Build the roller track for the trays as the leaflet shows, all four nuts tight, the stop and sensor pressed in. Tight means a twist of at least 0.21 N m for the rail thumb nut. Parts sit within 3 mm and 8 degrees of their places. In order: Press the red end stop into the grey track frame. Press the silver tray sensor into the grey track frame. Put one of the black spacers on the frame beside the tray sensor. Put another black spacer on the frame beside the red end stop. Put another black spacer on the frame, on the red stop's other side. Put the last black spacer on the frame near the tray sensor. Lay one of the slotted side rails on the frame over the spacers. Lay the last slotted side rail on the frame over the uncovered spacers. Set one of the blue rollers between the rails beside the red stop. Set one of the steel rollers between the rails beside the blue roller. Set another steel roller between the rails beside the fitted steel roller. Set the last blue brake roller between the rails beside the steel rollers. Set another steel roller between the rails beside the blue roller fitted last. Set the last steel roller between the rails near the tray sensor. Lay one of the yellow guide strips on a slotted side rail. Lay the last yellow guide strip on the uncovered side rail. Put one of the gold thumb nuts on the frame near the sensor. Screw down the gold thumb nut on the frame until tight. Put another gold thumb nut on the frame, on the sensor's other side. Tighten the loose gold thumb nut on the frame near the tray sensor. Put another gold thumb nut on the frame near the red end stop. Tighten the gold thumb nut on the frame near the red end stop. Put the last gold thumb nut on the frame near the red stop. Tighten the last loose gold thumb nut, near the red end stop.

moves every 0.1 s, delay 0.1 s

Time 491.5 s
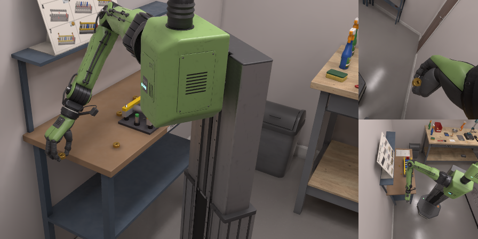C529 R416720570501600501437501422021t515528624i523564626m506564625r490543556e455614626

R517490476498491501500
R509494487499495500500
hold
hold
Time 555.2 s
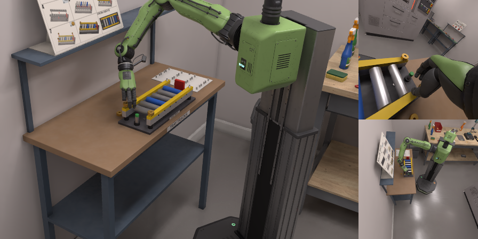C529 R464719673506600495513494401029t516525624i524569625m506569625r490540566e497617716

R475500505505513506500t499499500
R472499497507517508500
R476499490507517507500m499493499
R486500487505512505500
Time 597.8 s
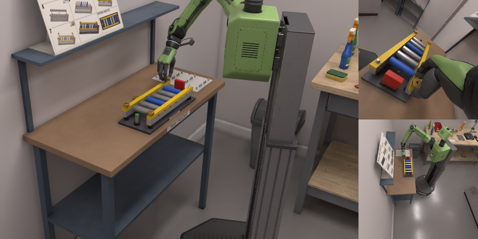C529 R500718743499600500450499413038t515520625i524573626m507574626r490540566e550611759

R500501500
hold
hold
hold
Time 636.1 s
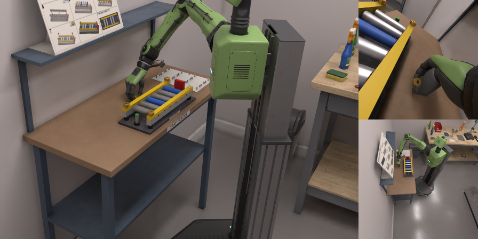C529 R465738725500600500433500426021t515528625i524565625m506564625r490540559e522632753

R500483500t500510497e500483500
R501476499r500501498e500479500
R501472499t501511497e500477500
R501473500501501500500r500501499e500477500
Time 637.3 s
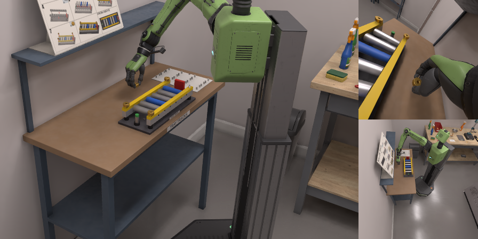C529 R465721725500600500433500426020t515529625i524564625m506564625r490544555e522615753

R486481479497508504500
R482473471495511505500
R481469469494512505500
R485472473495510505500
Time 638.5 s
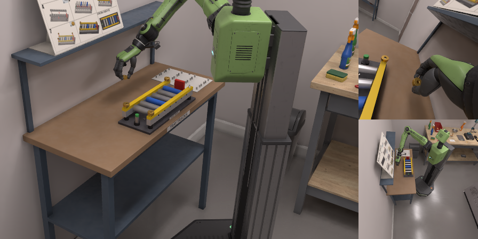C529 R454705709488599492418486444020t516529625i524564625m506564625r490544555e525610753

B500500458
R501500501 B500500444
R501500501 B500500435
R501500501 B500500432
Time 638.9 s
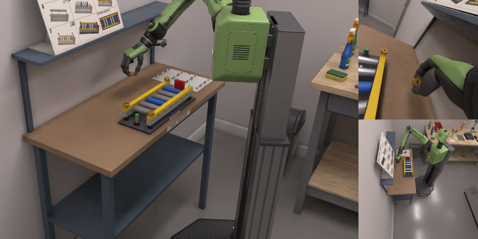C529 R465705725487599494412486455020t516529625i524564625m506564625r490544555e544610759

Rt499511497 B500500434
R500500499 B500500440
B500500451
B500500467
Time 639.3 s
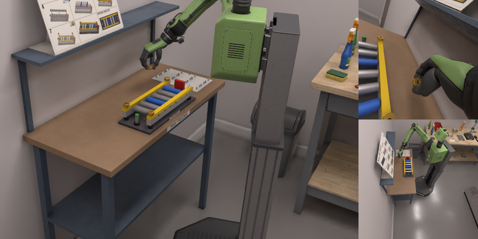C529 R484705744486599496405485473020t515529624i524564625m506564625r490544555e567611763

B500500485
R498499498 B494500497
B482500501
B467500501
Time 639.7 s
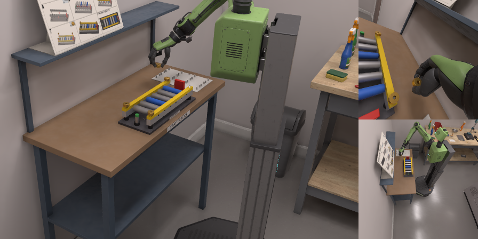C529 R490705748486599497404486477020t514529624i524564625m506564625r490544555e574610762

B454500499
Rt501511497i499495499 B445500499
B441500499
B441500499
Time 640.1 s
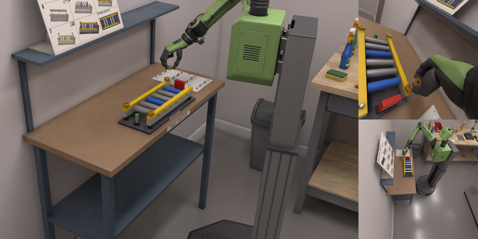C529 R510705742486599497404486477020t515529624i524564625m506564625r490544555e595610756

B446500499
B455500499
B467500499
B482500500
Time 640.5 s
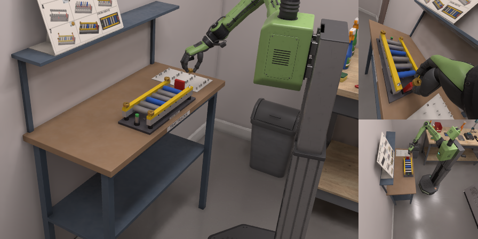C529 R532704735486599497404485477020t515529624i524564625m506564625r490544555e614610750

B495500505
B501500520
B501500538
R499499499500499499500 B500500552
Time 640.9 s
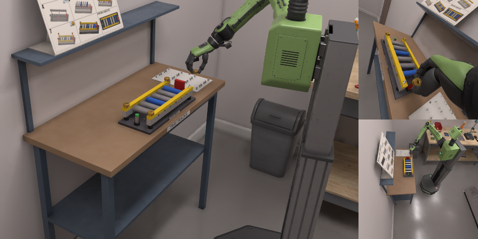C529 R529705732486599496405485474020t515529624i524564625m506564625r490544555e608610750

B500500555
B500500548
B500500533
B500500515
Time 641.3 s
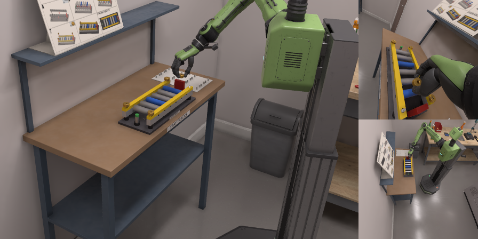C529 R514705717488599494410486459020t515529624i524564625m506564625r490544555e590610746

R501500501
R502500501500501501500
hold
hold
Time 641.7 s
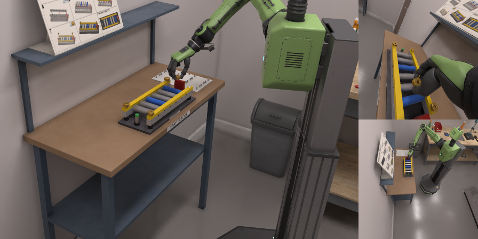C529 R513705716487599494410486459020t515529624i524564625m506564625r490544555e590610747

hold
hold
hold
R503503506500495499500
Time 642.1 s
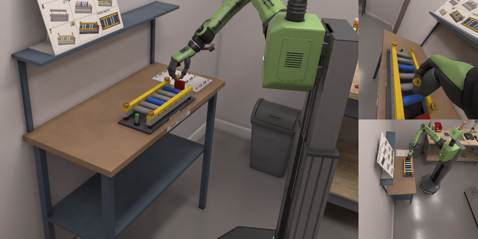C529 R513705716487599494410486459020t515529624i524564625m506564625r490544555e590610747

R505507513500490498500
R507508519500486497500
R510507522500483496500
R513506524500482496500t502511498
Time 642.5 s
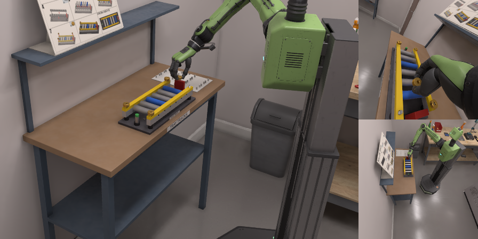C529 R516708722491599492417488445020t515529624i524564625m506564625r490544555e589611746

R515505523500483496500
R514504518500485497500
R512504512501487497500
R509506507502490498500
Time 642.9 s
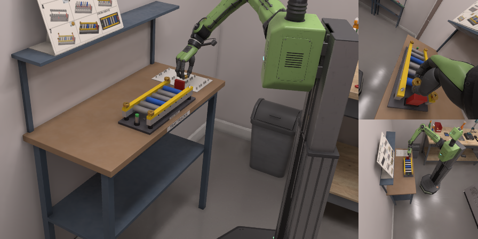C529 R523710730498600491433491427020t516529625i524564625m506564625r490544555e586612746

R507508504503494498500
R504508502503498499500
R501506500503501500500t500511497
R500504499
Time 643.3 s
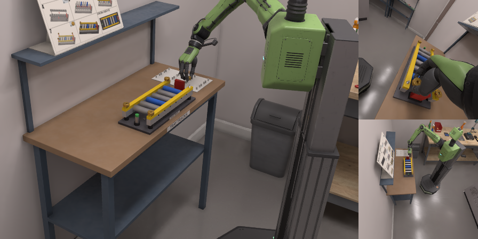C529 R525713732500600494438496422020t516529625i524564625m506564625r490544555e584612745

hold
hold
hold
hold
R504502494500498500500
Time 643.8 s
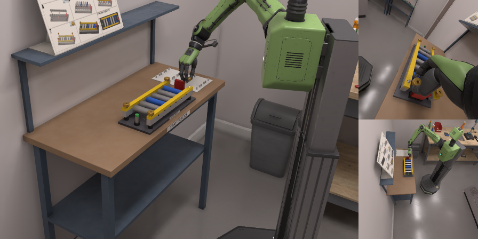C529 R525714732500600495437497422020t516529625i524565625m506564625r490544555e584612745

R506505488t499511497
R506507489
R504508493502501501500
R502508496503502501500
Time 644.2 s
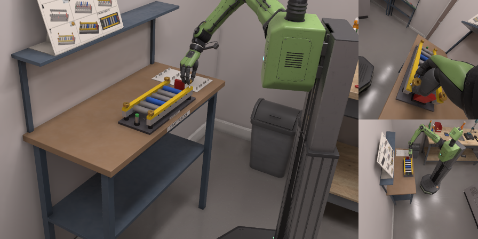C529 R527716728500600496439497421020t515529625i524564625m506564625r490544555e584613746

R500507498503503501500
R500505499502503501500
R500503499502502501500
R500501500
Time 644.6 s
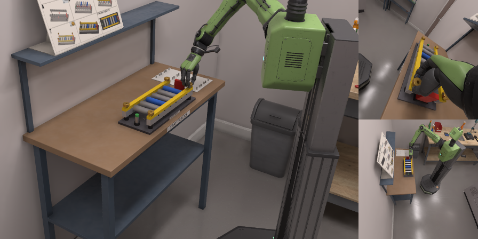C529 R527719728499600500436499424020t515529625i524564625m506564625r490544555e584613746

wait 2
Rt500509498i499496499m500496499
Rt500503500i500499500m500499500
Rt500499500i500501500m500501500
Rt500498500i500502500m500502500
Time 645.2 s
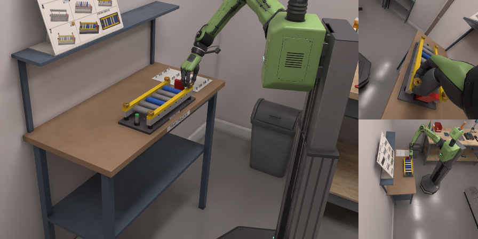C529 R527719728498600501435499424022t515527625i524565626m506565626r490544555e584613746

Rt500497500i500503500m500503500
Rt500496500i500504500m500504500
Rt500494500i500507500m500507500r500498504
Rr500499505
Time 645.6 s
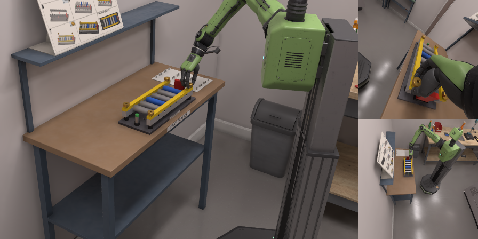C529 R527719728499600501435499424032t515523625i524570626m507570626r490543556e584613746

Rr500499505
Rr500499505
Rr500499505
Rr500499504
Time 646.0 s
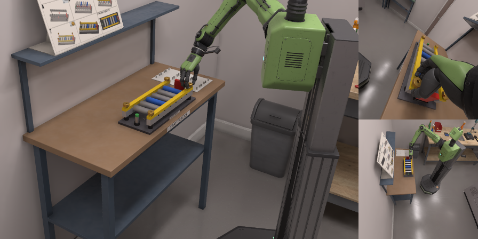C529 R527719728499600501435499424038t515520625i524574626m507573626r490541563e584613746

R499500500500501500500
R493499503502506499500r500499501
R486498507505511499500t500504500i500496500m500496500
R485498508506512499500t500506499i499497500m500497499
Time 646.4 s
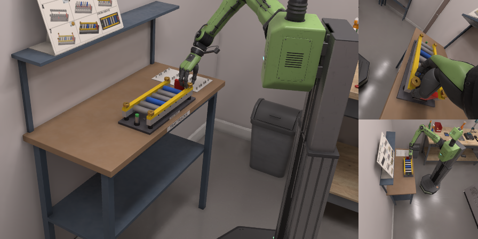C529 R525719730500600504429503429037t515521625i524573626m507573626r490540566e583612745

R488499505505509499500t500504500i500497500m500497500
R496500495t500501500i500498500
R503500485499498500500
R514500481495490500500
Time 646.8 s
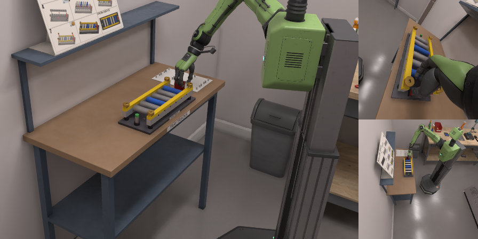C529 R522719728502600508425506434030t514524625i524569626m506570626r490540566e580610744

R522501482491483500500
R526501488490481499500
R523500496491483498500t508508499
R511499508
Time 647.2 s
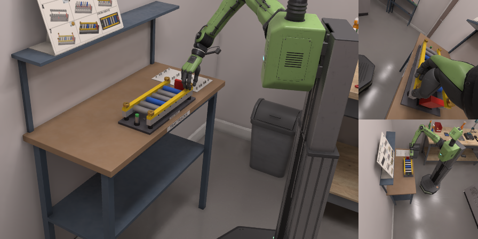C529 R531719723501600495443497418031t515523625i524569626m506570626r490540566e583613745

R500500516500500500500t501501500
R488500520504510501500t499499500
R479499518508516502500
R475499512510519501500m499494498
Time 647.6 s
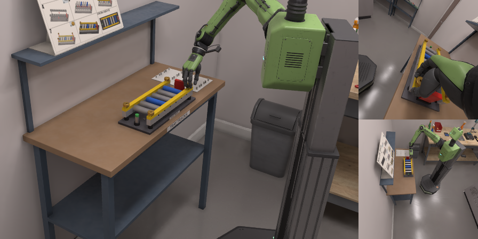C529 R528719730500600500435500424033t515524624i525574626m507572626r490540566e584613746

R477499503509518500500
R487500491505510500500m500499500
R500500483501501500500
R513500480496491501500
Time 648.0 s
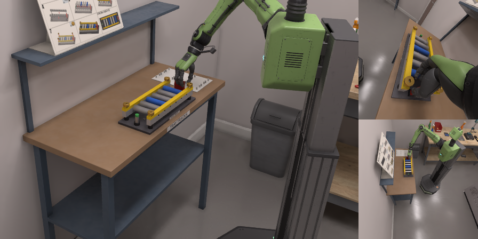C529 R522719728502600507425506435030t514524624i524569626m506569625r490540566e580610744

R522501482491483501500
R526501488489480499500t506504500
R523500496491483498500t509508500
R511499508t504505500
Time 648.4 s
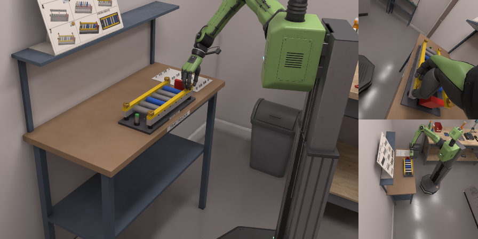C529 R531719723501600495443496418030t515524624i524569626m506569625r490540566e584614746

R500500516500500499500t500501500
R488499520505509501500
R479499518508516502500
R475499512510519501500
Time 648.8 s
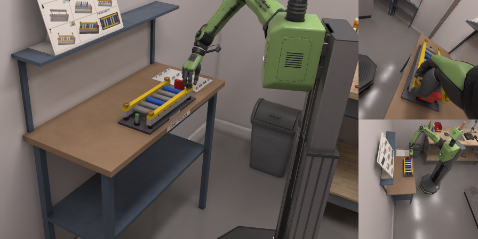C529 R528719730500600500435500424032t516525624i525573626m507572626r490540566e584613746

R477499504509518500500
R488499491505510500500i499497499
R500500482501501500500
R514500480496491500500
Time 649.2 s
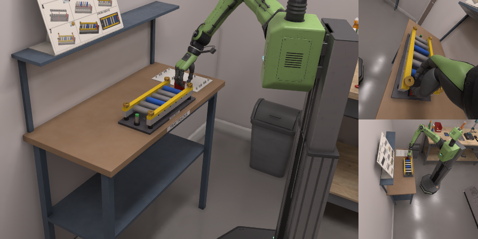C529 R522719728502600507425506435029t514524624i524569625m507569626r490540566e580610744

R523501482492483500500i500501500
R526501488489481499500
R523500496490483498500t508508500
R511500508
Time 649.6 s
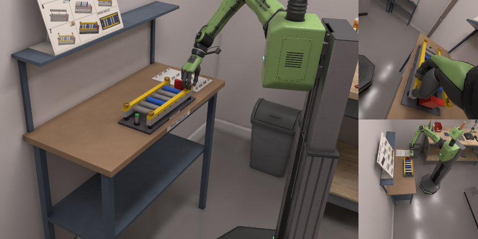C529 R531719723502600495443497418030t515524624i524569625m507569626r490540566e583613746

R500500516500500500500t500501500
R488500520505509501500t499499500
R479499518508516502500
R475498512510519501500m499494498
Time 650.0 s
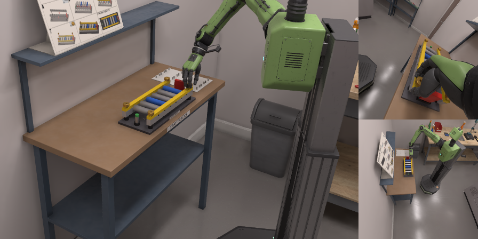C529 R528719730501600499435500424033t515525624i525574626m507572626r490540566e584613746

R477499504509518500500i499495500
R488500491506510500500
R500500482501501500500i500499500
R513500480495490501500m500501501
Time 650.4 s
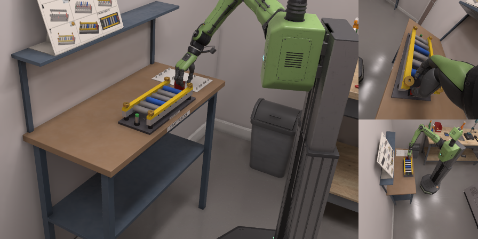C529 R522719728502600508425506435030t514524625i524569626m506569625r490540566e580610744

R522501482491483501500
R526501488490481499500t506504500
R523500496491483498500t508508500
R511499508
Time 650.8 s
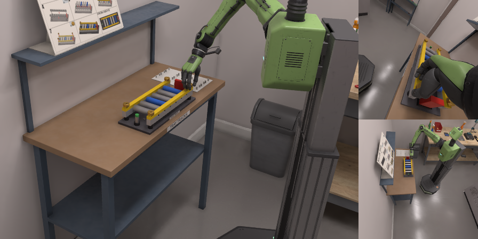C529 R531719723501600495443497418030t515524625i524569625m506570626r490540566e583613746

R499500517500500500500t500501500
R488500520505509501500
R480499518508516501500t499499500m500499499
R475498511510519501500m499494498
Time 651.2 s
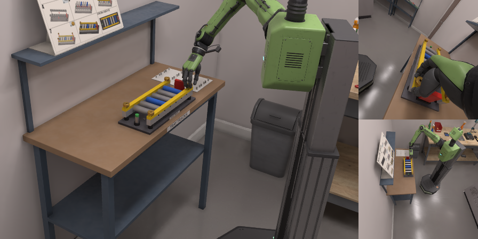C529 R528719730501600500436500424033t515525625i525574626m507573626r490540566e584613746

R476499503509518500500m499496499
R488500491505510500500m500499500
R500500483501501500500
R513500480496491501500
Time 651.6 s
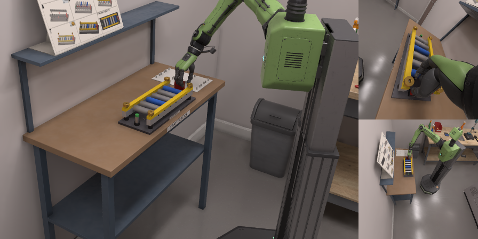C529 R522719728502600508425506434030t514524625i524569625m506569625r490540566e580610744

R522501482491483501500
R526501488489481499500t506503500
R524500495491483498500t509508499
R513499499495489498500t504505499
